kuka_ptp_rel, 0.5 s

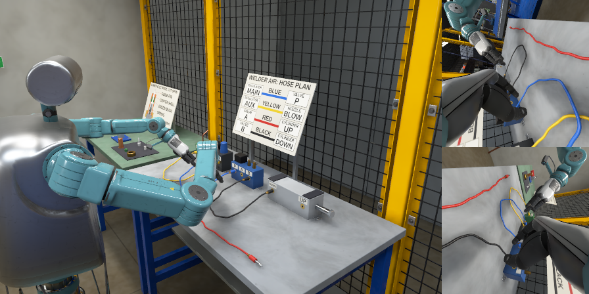R joints 70 24 -62 87 60 -54 -44, 614 -34 962, 56 -2 -83, 6 100 2, 16, tips 15 25 124, 16 69 125, 6 43 74. L joints 75 46 -70 91 82 -45 -59, 612 172 960, 56 3 -83, -7 100 -1, 16, tips 15 -25 125, 16 -69 125, 6 -43 74. Torso joints 301. Base. Camera -73 -1069 1534, 53 78 -34, 82 -57 -2

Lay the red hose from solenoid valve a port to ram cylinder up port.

R: PTP_REL {A1 -11.81, A2 13.39, A3 5.50, A4 20.46, A5 -23.08, A6 -0.78, A7 25.38}
R: GRIP(16.5)
L: PTP_REL {A1 -9.32, A2 7.61, A3 3.29, A4 18.11, A5 -35.48, A6 1.89, A7 40.40}
L: GRIP(17.2)
